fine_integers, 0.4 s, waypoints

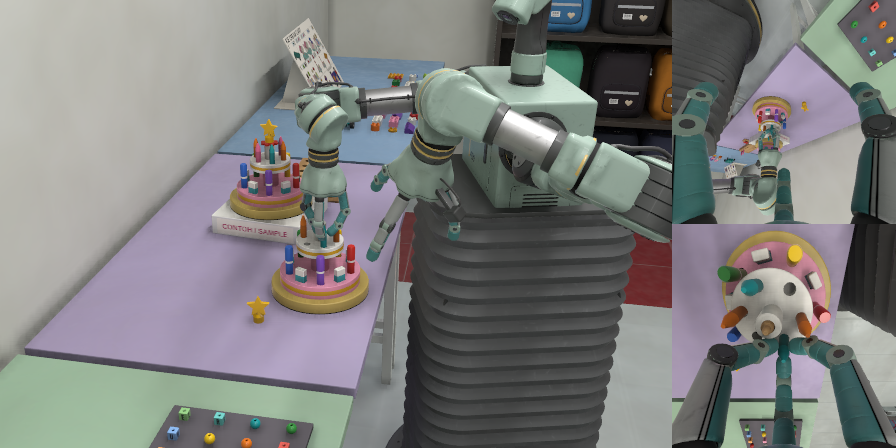R 418 19 157, 0 -3 -100, -70 72 -2, 13, tips 0 -16 145, 12 7 145, -12 7 146. L 323 380 341, 17 -39 -91, 61 76 -22, 142, tips 0 82 147, 71 -41 147, -71 -41 147. Base. Camera 511 1413 831, -8 -90 -43, -100 8 1
41820,1898,15665,11797,-28990,362,1338,0,-1560,14534,1228,725,14539,-1242,691,14554,32340,38032,34122,8820,26721,-4717,14210,0,8201,14657,7109,-4105,14653,-7107,-4106,14653,0,0,0

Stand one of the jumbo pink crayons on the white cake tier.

41831,1838,17564,11800,-28990,363,1989,0,-1886,14677,1624,929,14672,-1635,943,14677,32333,38020,34135,8825,26726,-4693,14210,0,8201,14657,7109,-4104,14653,-7108,-4107,14653,1,0,-5
